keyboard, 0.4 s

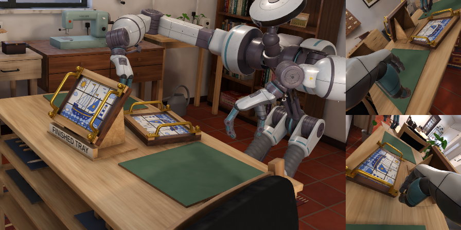R -167 587 1910, -6 100 -4, 30 -2 -95, 7, tips 21 41 153, 30 68 154, 5 69 155. L 294 572 1539, 0 100 0, 100 0 4, 66, tips 21 -15 153, 30 -101 155, 5 -101 154. Base. Camera 693, 2 32 95, 100 -8 0

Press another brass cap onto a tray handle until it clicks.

R> d15 f9 s17 x7
